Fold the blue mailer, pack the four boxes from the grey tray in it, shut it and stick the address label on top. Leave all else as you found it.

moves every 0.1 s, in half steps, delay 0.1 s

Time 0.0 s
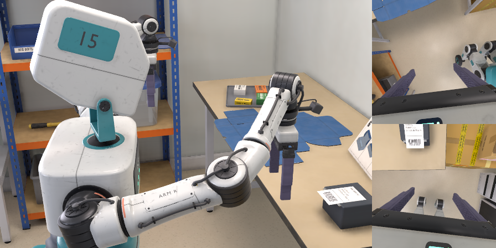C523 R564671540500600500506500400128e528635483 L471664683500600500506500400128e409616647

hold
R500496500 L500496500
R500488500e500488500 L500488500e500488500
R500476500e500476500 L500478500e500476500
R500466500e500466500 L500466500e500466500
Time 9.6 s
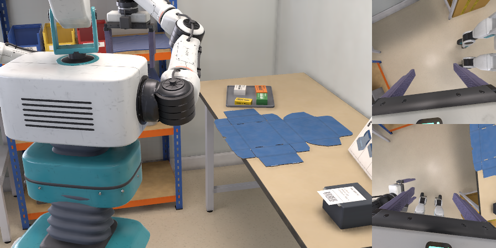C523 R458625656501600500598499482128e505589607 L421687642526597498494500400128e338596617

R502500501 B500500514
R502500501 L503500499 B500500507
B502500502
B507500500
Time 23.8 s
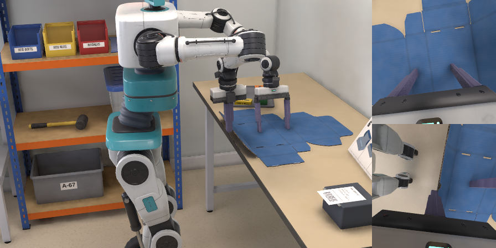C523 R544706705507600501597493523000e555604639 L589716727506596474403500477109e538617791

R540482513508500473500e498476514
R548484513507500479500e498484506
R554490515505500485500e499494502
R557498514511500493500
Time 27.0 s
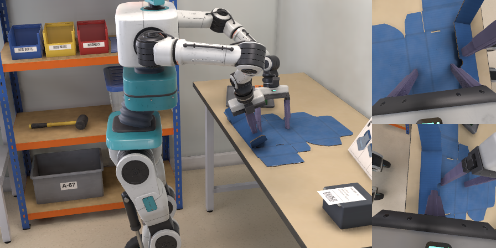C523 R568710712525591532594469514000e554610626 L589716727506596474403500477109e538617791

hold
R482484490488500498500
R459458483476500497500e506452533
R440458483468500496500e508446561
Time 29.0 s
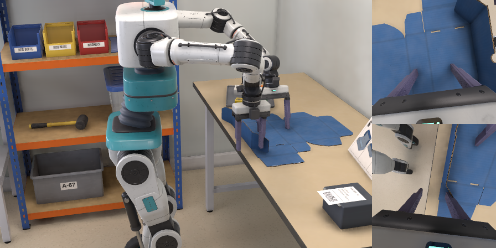C523 R562711677500600500597500523075e550606615 L589716727506596474403500477109e538617791

R512502556
R496502560
R486502557e513500550
R485500548
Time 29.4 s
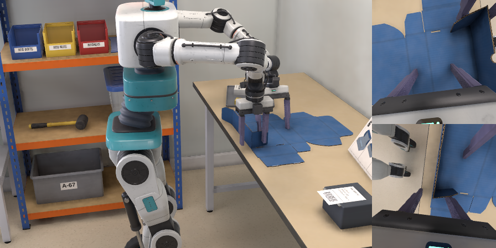C523 R563711689500600500597500523075e554607626 L589716727506596474403500477109e538617791

R492500533500500500460
R496502518500500500460
R500502506500500500460
hold
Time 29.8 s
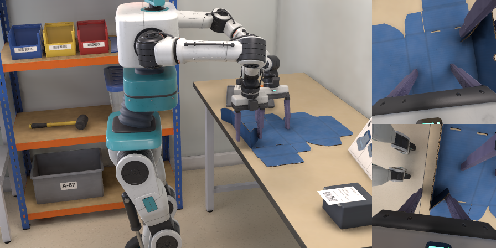C523 R561710695501600499597500523075e554607630 L589716727506596474403500477109e538617791

hold
R503502499502500501460
R503502499500500500461
hold
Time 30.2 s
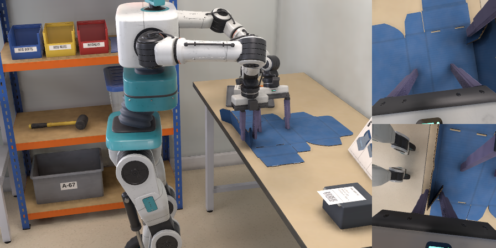C523 R561710695501600500597499523035e554607630 L589716727506596474403500477109e538617791

hold
hold
hold
L497524501
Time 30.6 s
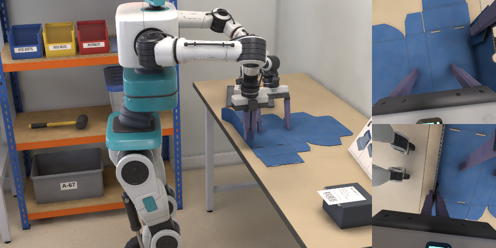C523 R562710695501600500597499523009e554607630 L589716727506596474403500477109e538617791

R498502499499498502540
R500502500499498502540
R500502500499498502540
R496502499501498504540
R500502500499500502524
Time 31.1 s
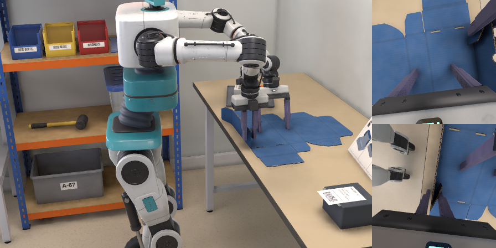C523 R561710695501600500597499523036e554607630 L589716727506596474403500477109e538617791

hold
hold
hold
R504498499
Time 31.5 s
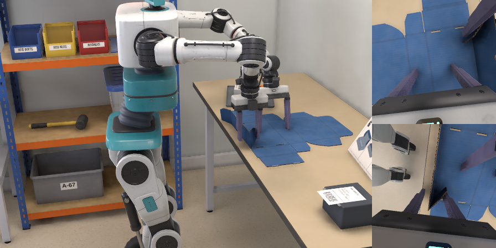C523 R561710695501600499597500523060e554607630 L589716727506596474403500477109e538617791

R508474488
R511448478
R512436476502500501505
R514436483502500501504
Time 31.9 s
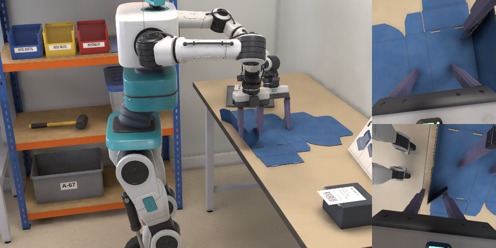C523 R563703692501600500597499523060e553602624 L589716727506596474403500477109e538617791

R512448487499500502500e491466482
R516464490497504501486
R536486484497528501500
R560502475500556500466
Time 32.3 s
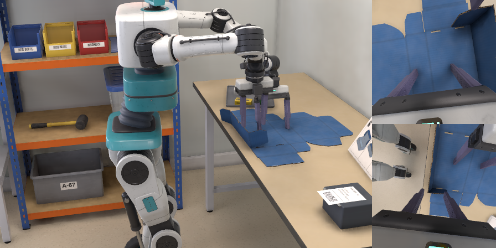C523 R566692689501600500598499519050e551597621 L589716727506596474403500477109e538617791

R570508470500568500500
R570510470500570500485e499506496
R572512472500570500500e503506505
R575514474498568499496e505508512
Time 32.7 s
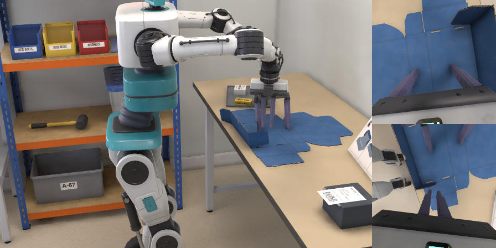C523 R578693684500600500597500475012e551598619 L589716727506597474403500477109e538617791

R579524477497568497500
R579532481494568494500
R579536483494568494500
R578538485494568494493
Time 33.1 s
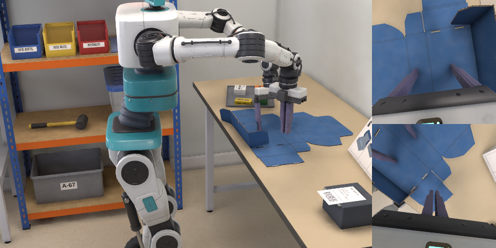C523 R597698678502600496566496425007e554604627 L589716727506597474403500477109e538617791

R576546486492564493500e513538565
R567556488492556493500
R544556495495536494500
R519550500499514497500
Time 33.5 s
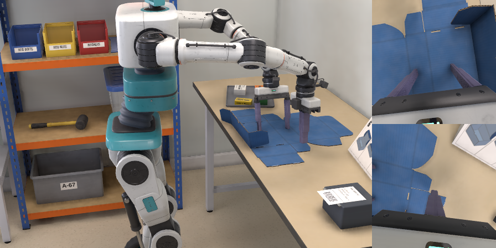C523 R612709675502599490526490404000e555615640 L589716727506596474403500477109e538617791

R508532502
hold
hold
hold
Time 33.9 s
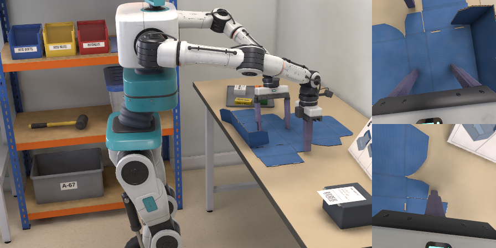C523 R613714675502599490523489403000e555617642 L589716727506596474403500477109e538617791

hold
hold
R504504499
hold
R504504501
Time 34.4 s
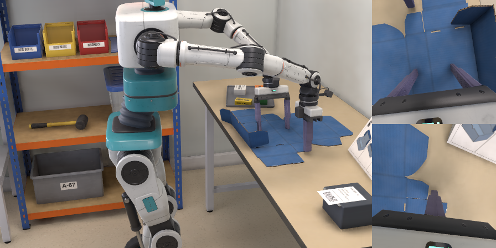C523 R613714675503599490523489403000e555617642 L589716727506596474403500477109e538617791

hold
hold
hold
R499516502
R497528503
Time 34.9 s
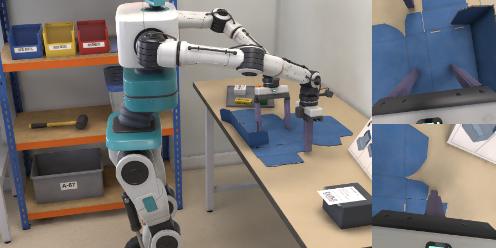C523 R613714675503599490523489403000e555618643 L589716727506596474403500477109e538617791

R496522511
R498508518
R498506518
R500504515
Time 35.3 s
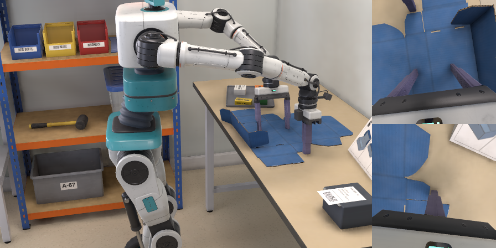C523 R612717677503599489523489403000e555620645 L589716727506597474403500477109e538617791

R499492508
R501480509504500501500
R501472511510500503500
R500470515516500503500
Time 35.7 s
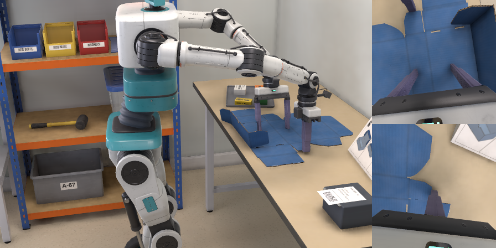C523 R612715677502599489523489403000e555619644 L589716727506597475403500477109e538617791

R498470518518500504500e502476473
R499472523519500506500
R498476525519500506500
R497478530520500504500
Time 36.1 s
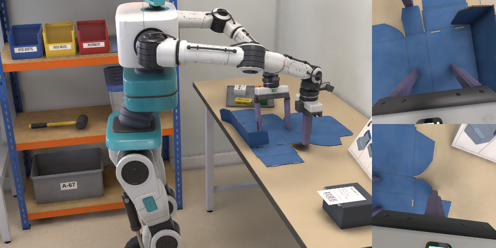C523 R612708680500600500523501403000e555615638 L589716727506597474403500477109e538617791

R493476542523500505500
R491478554529500507500
R489486562531500508500
R487496561527500507500
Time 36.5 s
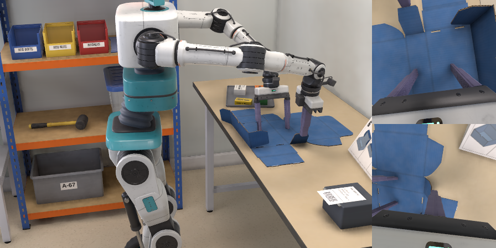C523 R610702689495598520523521405000e555615633 L589716727506596474403500477109e538617791

R487502555518500502500
R488512553512500495500
R491528548509500490500e499506497
R494540540509500486500
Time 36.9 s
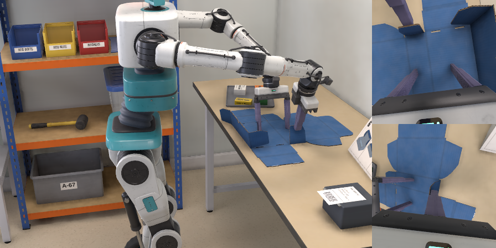C523 R607703701496595532523532408000e554617633 L589716727506596474403500477109e538617791

R495546534510500482500
R495550528511500485500
R498542518507500490500
R501532511503498497500
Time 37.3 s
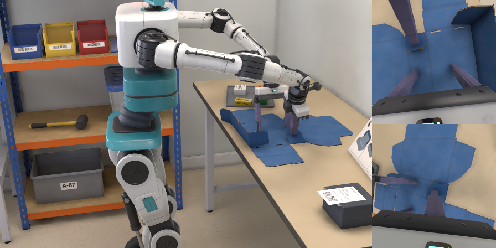C523 R605712708507592539527536411000e553622631 L589716727506596474403500477109e538617791

R501518504
hold
R501510503
hold
R502504501
R501476490496492505500
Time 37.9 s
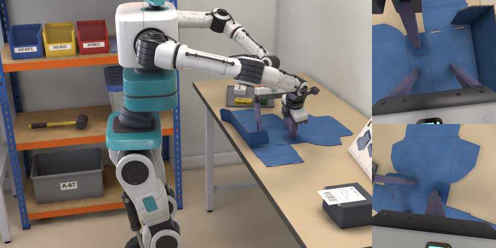C523 R605714708507592540528536411000e553623631 L589716727506596474403500477109e538617791

R502444480491482508500
R500432481491464503500
R492440491495446496517e505468510
R491460503497438491500
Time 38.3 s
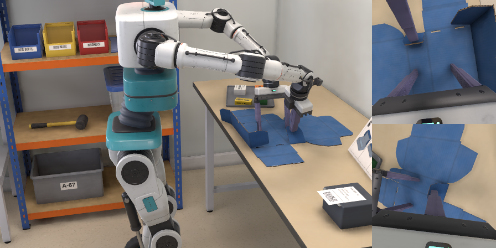C523 R604703705498594535545532417000e554617632 L589716727506596474403500477109e538617791

R491478510498436487539 L497516503
R487494515498438485500 L492482512
R484504518499438483531 L482444524502500501491
R478506522500438481500e502496515 L464424526503500499500e483436547
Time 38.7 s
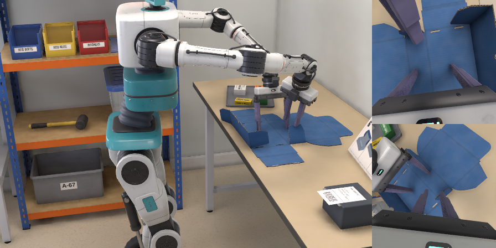C523 R602698707492595531581525447049e555616636 L588713729505597475403499477109e537613795

R480510523500440479526 L438436531506500502481e477436547
R480510523500440479500 L423450532508500502500e473444544
R480514523500440481524 L416456532510500503479e470448541
R477524526500440481500 L412460533510500503500e466454542
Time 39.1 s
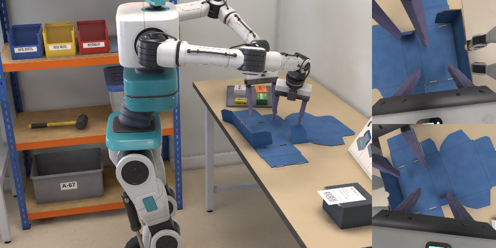C523 R597700712493596527599510491096e555616639 L574699735506598479403501477081e530599805

R476538530499446483500 L412464533509500505495e465458539
R478556535501466490500 L411470530511500506500
R483568533501488496500 L409478524511500506500
R492558518 L405492520513500506500
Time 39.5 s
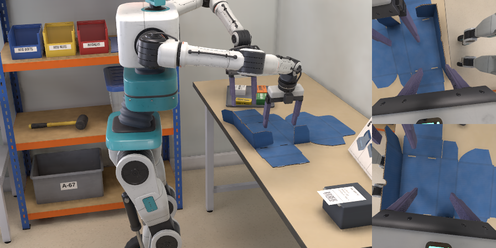C523 R592710719494597525597500523108e554623645 L555692742504599486403501476075e523591813

R498540506501500498504 L404502518513500504500
R500526500 L402506517513500504500e496486499
R499524497 L408512519513500504500e502488494
L431538518509500505500e508526501
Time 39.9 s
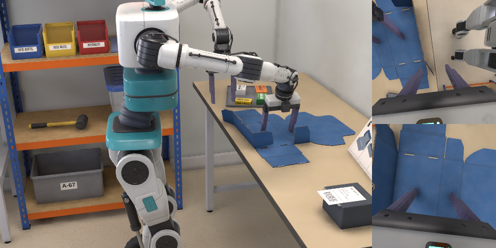C523 R592716721494597526597500524108e554625647 L534691746502600496403501476075e522589813

L455566515505500504500e513564506
L477584512503500503500e509592511
L498586512e500594515
L527556519e488560519
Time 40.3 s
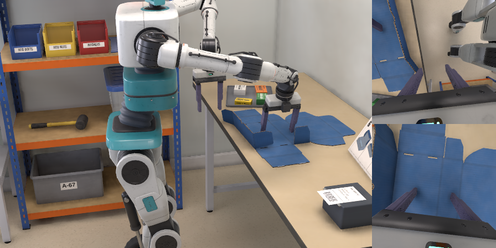C523 R592716721494597526597500523111e554626647 L525706749500600500403500476075e523606815

R495524496498500499503 L553520523e484518518
R495524496500500500503 L563502520e493498508
R495524496500500500503 L567498513e501492498
R495524496500500500503 L567500500e512494487
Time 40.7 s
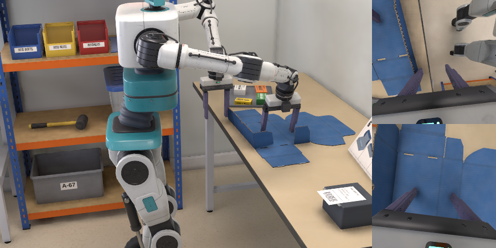C523 R592716721494596526597500523111e554625647 L536711753500600500403500476075e522608817

R495524496498500499503 L564502484e526496472
R495524496498500499496 L556500467e534498460
L545500456
L528498446
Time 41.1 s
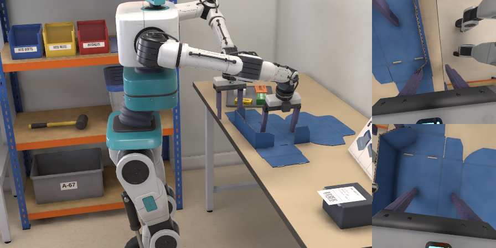C523 R592716721494597525597500523111e554625648 L547711750499600500403499476075e526607812

L515498440
L508500448
L508502463498502499460
L506502481500500500460
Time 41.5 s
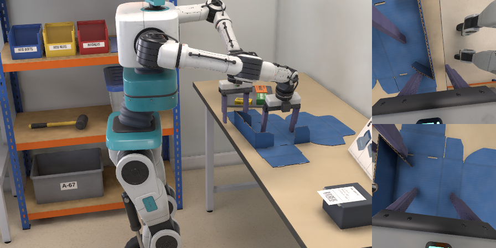C523 R592716721494597525597500523110e554625648 L551711737500600500403500476075e534609801

L504502495500500500460
L500502500500500500460
L499502502500500500460
hold
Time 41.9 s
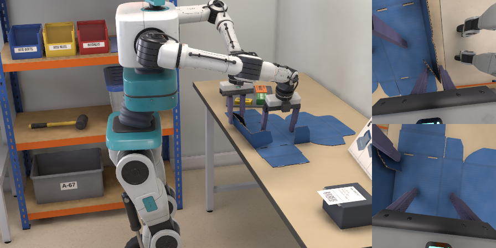C523 R592716721494597525597500523110e554625647 L552711735500600500403500476035e534610800

hold
hold
L492502499499502504540
R499524496 L492502499499504504540
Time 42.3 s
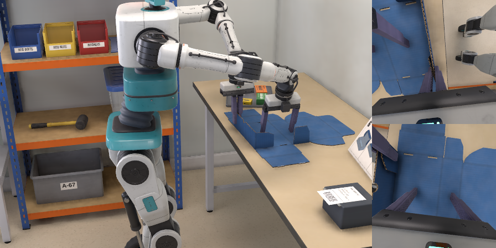C523 R592716721494597525597500524110e554625647 L553711736502600500403502474008e534609800

L492502499499506504540
L494502498499504504540
L503500499499502502527
hold
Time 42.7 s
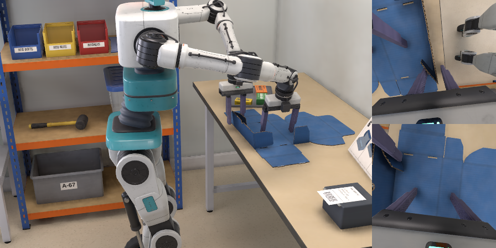C523 R592716721494597525597500524110e554625647 L551711736501600500403501476048e534610800

L502502501
hold
L501498503
L498474512
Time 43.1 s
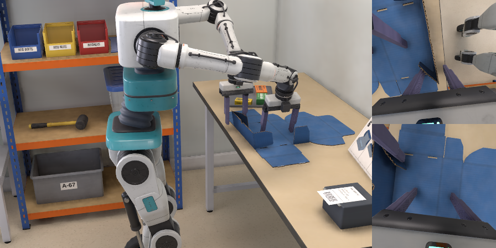C523 R592716721494597525597500524110e554625647 L551710736500600500403500477061e534609800

L497448524
L500434525499500502505e480456529
L504434520499500502504e480456525
L507448513
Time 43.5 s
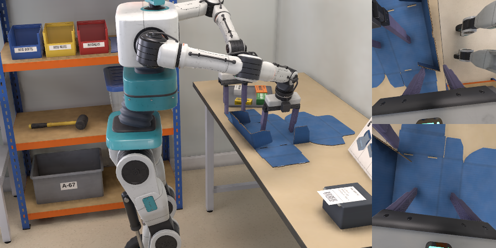C523 R592716721494597525597500523110e554626647 L551697740500600499403500477061e530601807

L510466516502494501485
L528484532502470501500
L544500547499444502481
L549508557499432502500
